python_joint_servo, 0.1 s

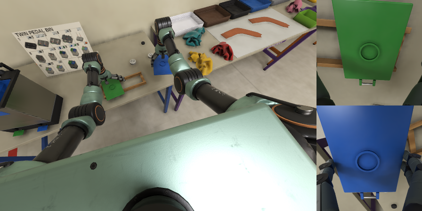R joints 52 -4 53 -4 -105 -76, 656 -200 147, 0 -2 -100, 20 98 -2, 126, tips 0 -76 145, 12 69 146, -12 68 146. L joints 45 -5 50 -3 -93 -76, 641 190 58, 2 0 -100, -19 98 -1, 126, tips 0 101 126, 12 -102 129, -12 -102 129. Torso joints 716. Base. Camera 114 -17 694, 40 -11 -91, -27 -96 0
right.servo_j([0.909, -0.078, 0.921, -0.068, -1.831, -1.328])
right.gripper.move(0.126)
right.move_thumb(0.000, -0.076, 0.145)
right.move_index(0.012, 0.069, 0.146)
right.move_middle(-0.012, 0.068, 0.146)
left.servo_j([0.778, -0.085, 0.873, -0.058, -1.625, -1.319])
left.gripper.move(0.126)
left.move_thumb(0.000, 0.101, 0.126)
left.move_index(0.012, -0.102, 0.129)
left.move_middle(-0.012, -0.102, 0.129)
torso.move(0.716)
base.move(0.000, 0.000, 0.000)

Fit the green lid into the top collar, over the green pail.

right.servo_j([0.909, -0.078, 0.922, -0.069, -1.832, -1.328])
right.gripper.move(0.112)
right.move_thumb(0.000, -0.054, 0.151)
right.move_index(0.012, 0.052, 0.149)
right.move_middle(-0.012, 0.053, 0.149)
left.servo_j([0.780, -0.085, 0.865, -0.057, -1.619, -1.319])
left.move_thumb(0.000, 0.089, 0.136)
left.move_index(0.012, -0.089, 0.137)
left.move_middle(-0.012, -0.089, 0.137)
